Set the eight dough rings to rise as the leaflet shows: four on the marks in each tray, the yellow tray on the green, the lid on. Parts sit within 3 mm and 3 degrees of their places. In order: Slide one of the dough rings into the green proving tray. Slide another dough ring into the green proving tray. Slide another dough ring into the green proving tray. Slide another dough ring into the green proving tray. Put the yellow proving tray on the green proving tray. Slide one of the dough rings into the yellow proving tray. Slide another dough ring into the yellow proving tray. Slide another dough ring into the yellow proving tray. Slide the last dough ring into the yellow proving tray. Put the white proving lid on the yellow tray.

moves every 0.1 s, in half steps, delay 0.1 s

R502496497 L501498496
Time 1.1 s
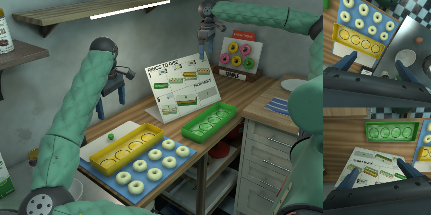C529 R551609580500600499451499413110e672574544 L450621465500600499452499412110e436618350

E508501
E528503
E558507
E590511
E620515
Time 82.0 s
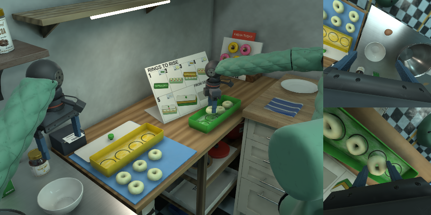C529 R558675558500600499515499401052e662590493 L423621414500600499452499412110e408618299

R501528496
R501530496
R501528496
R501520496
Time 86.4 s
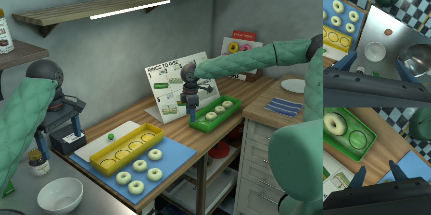C529 R523666522501600499515499401067e643580497 L422621414500600499452499412110e408618299

R429498420
R432496423
R432494423
R435496428e407456497
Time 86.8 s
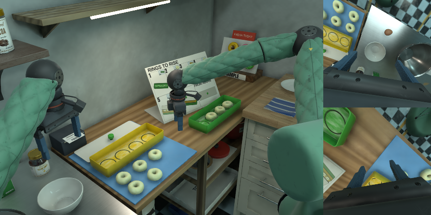C529 R511666509501600499515499401070e633574497 L422621414500600499452499412110e408618299

R438498433
R443498436
R448498440
R451502443
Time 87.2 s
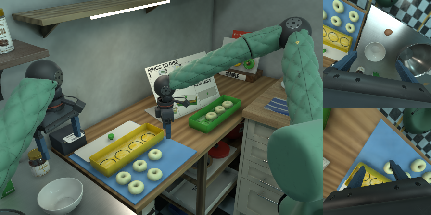C529 R497666494500600499515499401070e614564495 L422621414500600499452499412110e408618299

R454506448
R462514456
R468520464
R478524473
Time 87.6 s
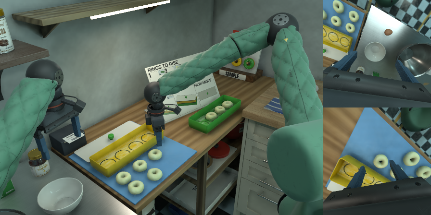C529 R488669485500600499515499401070e603561494 L422621414500600499452499412110e409618299

R488524484
R494518492
R497510495
R499502498
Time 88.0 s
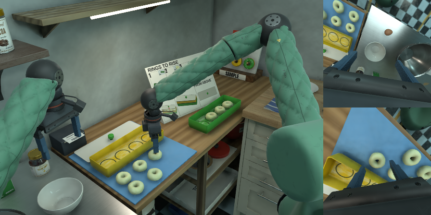C529 R486674483500600499515499401070e598561494 L423621414500600499452499412110e409618299

R501498498
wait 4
R501496498
hold
hold
R501504498
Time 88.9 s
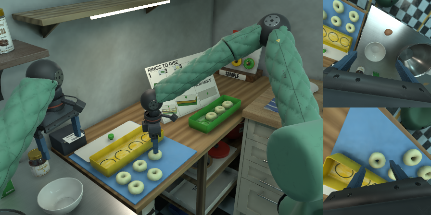C529 R486674483500600499515499401070e598561494 L423621414500600499452499412110e409618299

R501512498
R501522498
R502530499
R502536499e463512506
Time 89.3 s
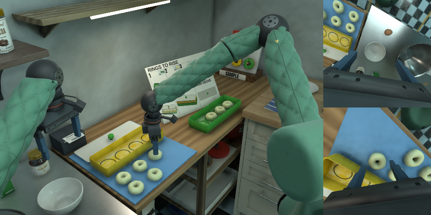C529 R486678483500600499515499401070e596563495 L423621414500600499452499412110e409618299

R501536498
R499526496
R501518496
R501508496
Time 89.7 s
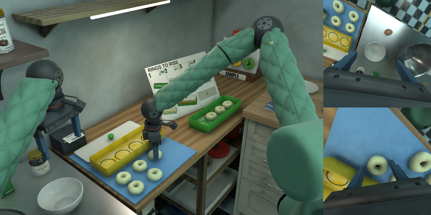C529 R486685483500600499515499401070e593564496 L422621414500600499452499412110e409618299

hold
hold
R501496498500500500492
hold
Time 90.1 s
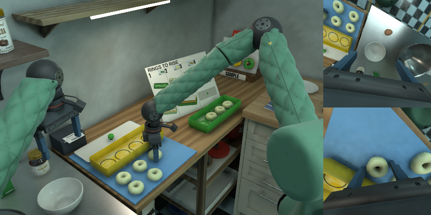C529 R486686483500600499515499401070e592564496 L423621414500600499452499412110e409618299

R502496499
hold
R501496496502500501494
R501496496
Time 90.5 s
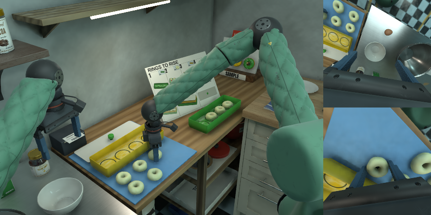C529 R486686483500600499515499401056e593564496 L423621414500600499452499412110e409618299

hold
hold
R501496498500500500495
hold
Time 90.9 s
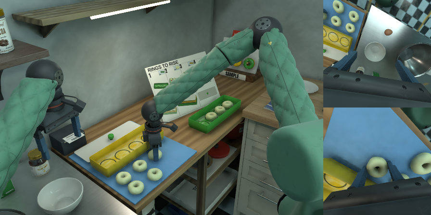C529 R486686483500600499515499401051e592564496 L423621414500600499452499412110e409618299

hold
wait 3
R501490496
R503484497
R502472499
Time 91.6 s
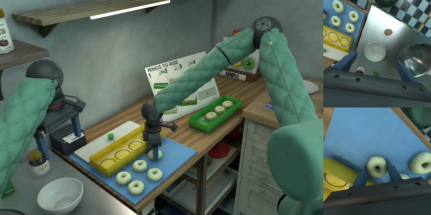C529 R486685483500600499515499401051e593563495 L422621414500600499452499412110e409618299

R504460499
R508448502
R512438508
R518434517
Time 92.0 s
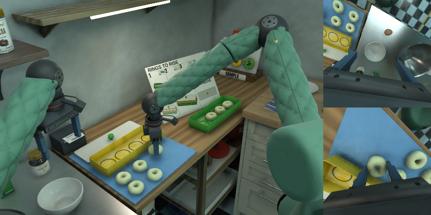C529 R487675484500600499515499401051e599562494 L423621414500600499452499412110e409618299

R527436528
R542448545
R554464559e556520509
R564476568e559528510
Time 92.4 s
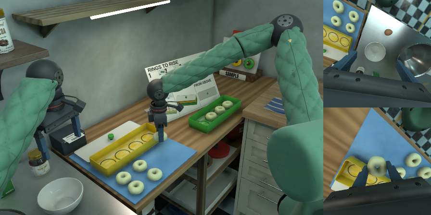C529 R495665494499600499515499401051e614564495 L423621414500600499452499412110e409618299

R569484567
R574492568
R578494569501500498500
R578496571e562544509
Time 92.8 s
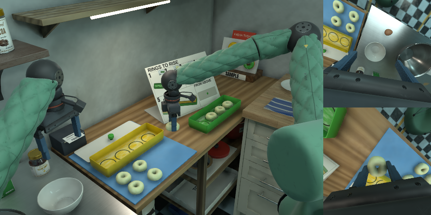C529 R510664508500600499515499401051e631573497 L423621414500600499452499412110e408618299

R578496571e559542504
R574498568e553540502
R574498570e549542503
R570500571e541538503
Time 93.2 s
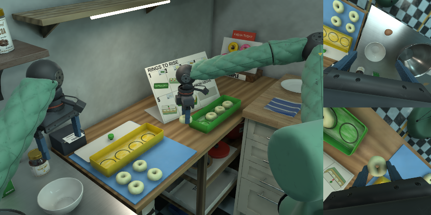C529 R523664521500600499515499401051e643580497 L423621414500600499452499412110e408618299

R566502568e533532501
R561502563e525524499
R555502555e519518499
R547510546e512518503
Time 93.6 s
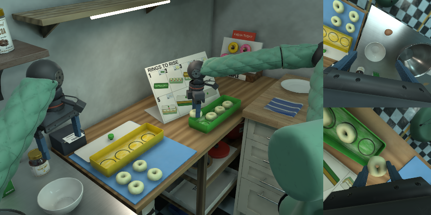C529 R537665536500600499515499401051e655588495 L423621414500600499452499412110e408618299

R541518540e507520506
R532524528e500518508
R522526517
R513518506
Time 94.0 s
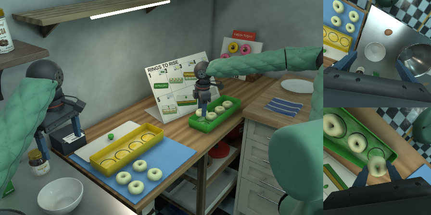C529 R544671543500600499515499401051e658590495 L423621414500600499452499412110e408618299

R506510500
R501502496
hold
hold
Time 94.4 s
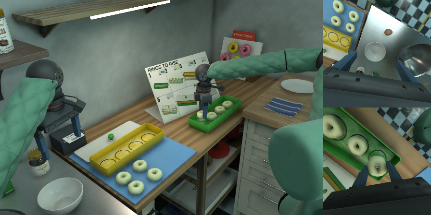C529 R544673544500600499515499401051e658590495 L423621414500600499452499412110e408618299

R503496497
hold
hold
R501500496
R501506496
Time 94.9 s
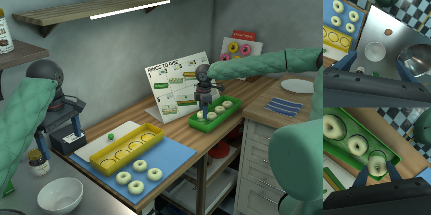C529 R544673543500600499515499401051e659590495 L423621414500600499452499412110e408618299

R503516497
R503524497
R503528497
R503530497
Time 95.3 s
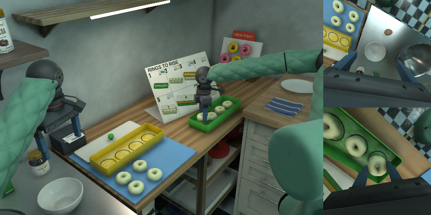C529 R544677543500600499515499401051e658593496 L423621414500600499452499412110e408618299

R503528497
R501524496
R501518496e486520515
R501512498
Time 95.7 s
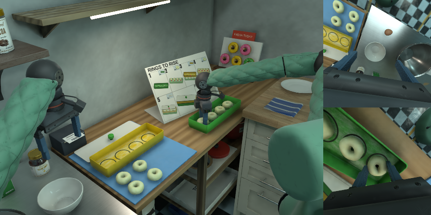C529 R544684543500600499515499401051e658595497 L423621414500600499452499412110e408618299

hold
hold
hold
R501496496500500500508
hold
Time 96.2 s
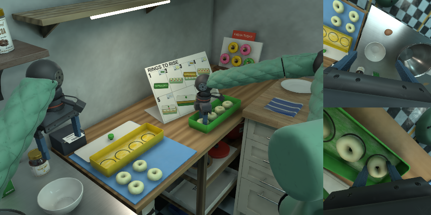C529 R544685543500600499515499401051e657595497 L423621414500600499452499412110e408618299

hold
hold
R503496497502500501508
hold
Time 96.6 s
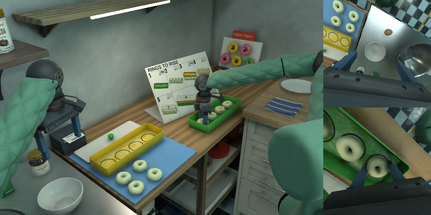C529 R544685543500600499515499401067e657595497 L423621414500600499452499412110e408618299

hold
hold
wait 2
R501492498
R501486496
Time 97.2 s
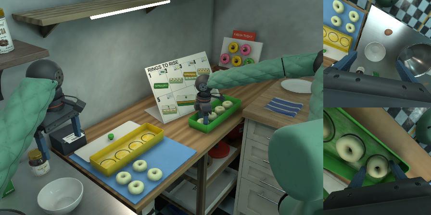C529 R544685543500600499515499401067e658595497 L423621414500600499452499412110e408618299

R503478497
R503470497
R502460499
R503452497
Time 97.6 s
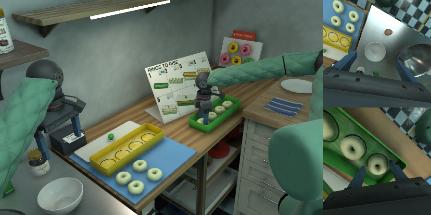C529 R545680543500600500515500401067e658593496 L423621414500600499452499412110e408618299

R501444498
R495440495e487490503
R483442485e479490507
R470448473e472492511
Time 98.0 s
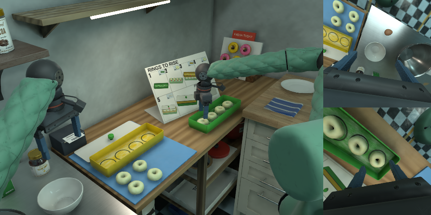C529 R544670543500600500515500401067e659590494 L423621414500600499452499412110e408618299

R455460461500498500500e462496517
R447474452500496500500e453494520
R438484446500494500500e444490522
R435490443500492500495e438482520
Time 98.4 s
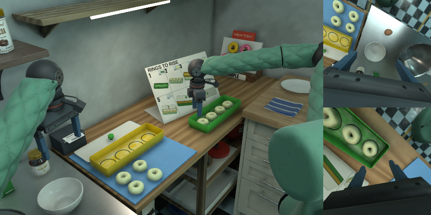C529 R532663534501600500517500401067e652586496 L422621414500600499452499412110e408618299

R432494440499490502500e431476518
R430494437499488502491e425470515
R428496437499484502500e420466513
R428498437499482502494
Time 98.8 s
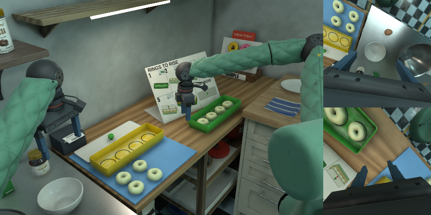C529 R520663523501600500524500403058e643581498 L423621414500600499452499412110e408618299

R426496438499480502500
R427494440500480500494
R429492443500480500500
R428492445499480502495
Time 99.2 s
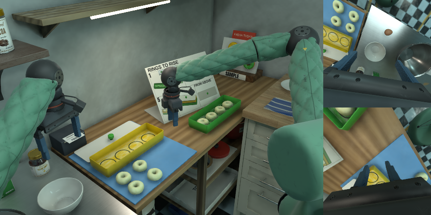C529 R503663510501600500539499408046e624572499 L422621414500600499452499412110e408618299

R429496443499478502500
R432500446499478502495
R436500447499478502500
R435498449499478502496
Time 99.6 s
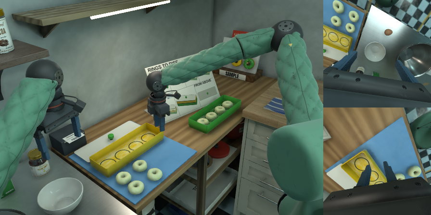C529 R488663499501600500553499415036e608567498 L422621414500600499452499412110e408618299

R439498450500478500500
R443500451500478500500e415486491
R448502455500480500500
R453506460499482502500
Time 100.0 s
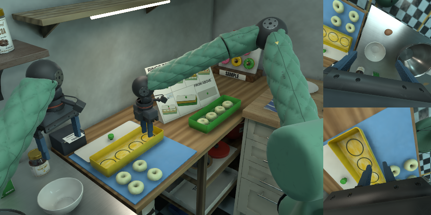C529 R477664491501600500564499423032e597565496 L422621414500600499452499412110e408618299

R462514467499484502500
R472518474499486502497
R481520480500488500497e456520509
R487520488500490500497e467532516
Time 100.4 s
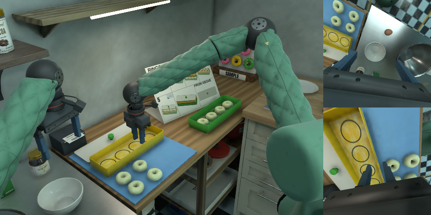C529 R469667485501600500572499431031e587564495 L423621414500600499452499412110e409618299

R493516494e478536521
R501510496500496500500e486534519
R503502497
hold
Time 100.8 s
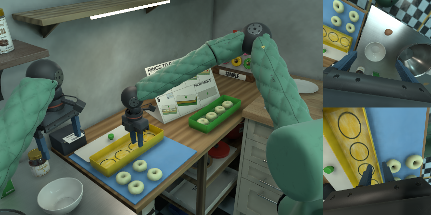C529 R468671484501600499575499434029e585570499 L423621414500600499452499412110e409618299

hold
hold
R501504498
R502514499
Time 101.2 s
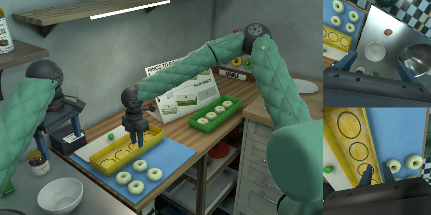C529 R468671484501600500575499434029e585570499 L422621414500600499452499412110e409618299

R503524497
R503530497
R501532496
R501534496
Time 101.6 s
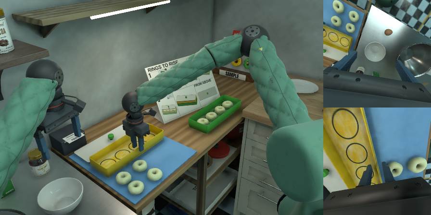C529 R468678484501600499575499434029e583572500 L423621414500600499452499412110e409618299

R503526497
R502518499
hold
hold
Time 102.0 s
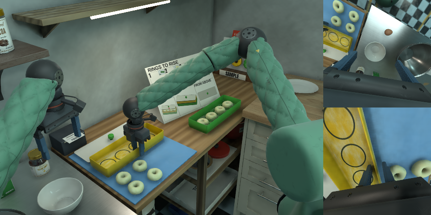C529 R468683484501600499575499434029e582573500 L423621414500600499452499412110e409618299

hold
R501496498500500500485
hold
hold
hold
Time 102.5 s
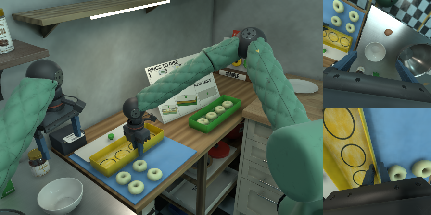C529 R468682484501600499575499434014e582574501 L422621414500600499452499412110e409618299

R501498496500500500486
hold
hold
R502498499500500500500
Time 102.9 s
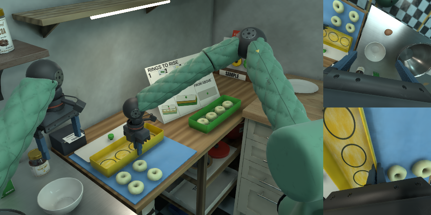C529 R468682484501600500575499434003e582573501 L422621414500600499452499412110e409618299

hold
hold
R501498496
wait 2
R501494498
R501490498
R501482498
R501474498
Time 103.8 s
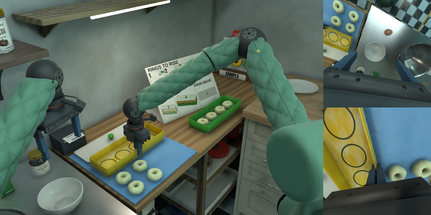C529 R468682484501600499575499434003e582574501 L422621414500600499452499412110e409618299

R501466498
R501464496
R501464498
R502466499
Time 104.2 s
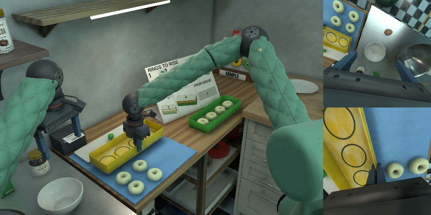C529 R469676484501600499575499434003e584571500 L423621414500600499452499412110e409618299

R501468498
R501472496
R501478496
R501484496
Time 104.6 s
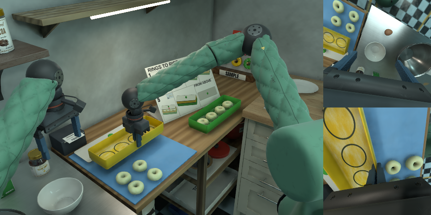C529 R469671484501600499575499434003e586570499 L423621414500600499452499412110e409618299

hold
R501494498501500502500
hold
hold
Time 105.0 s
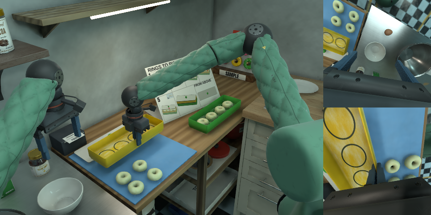C529 R469670484500600499575499434003e586570499 L422621414500600499452499412110e409618299

hold
Re471482486
Re463458469
Re457440455
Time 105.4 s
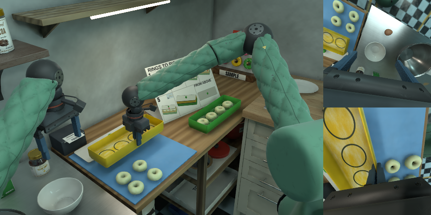C529 R469670484500600499575499434003e586569498 L423621414500600499452499412110e409618299

Re446420439
R499490496e448430442
Re455456459
hold
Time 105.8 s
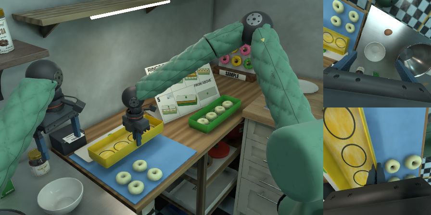C529 R468670483500600499575499434003e580554487 L422621414500600499452499412110e409618299

hold
hold
R501494498
hold
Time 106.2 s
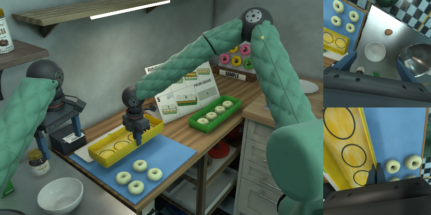C529 R469670484500600499575499434003e580554487 L423621414500600499452499412110e409618299

hold
R504494495e485514508
R506492493e494522515
R510488493e501524519
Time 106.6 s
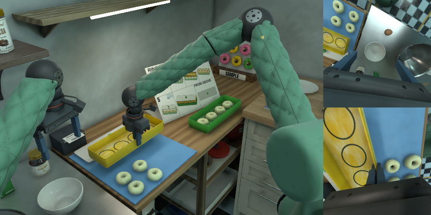C529 R469670483500600500575499434003e581555488 L422621414500600499452499412110e409618299

R515484490e507526521
R522482489e517534528
R529484493e524540532
R535486499e528532524
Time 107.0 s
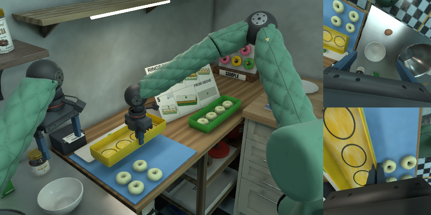C529 R472668482500600500575499434003e586558491 L423621414500600499452499412110e409618299

R540484505
R545484510
R550484516
R553486519
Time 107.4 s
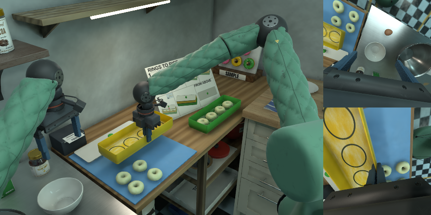C529 R482665484500600499575500434003e600563495 L423621414500600499452499412110e409618299

R554490523
R557492528
R560492531
R561492536500502500500
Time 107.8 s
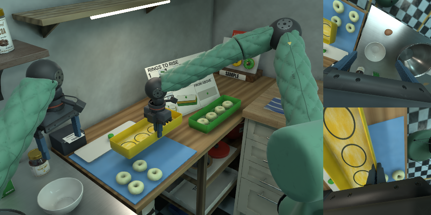C529 R494664490500600499575500434003e614567497 L423621414500600499452499412110e409618299

R562494540
R563494542
R565492543e556534507
R566492545
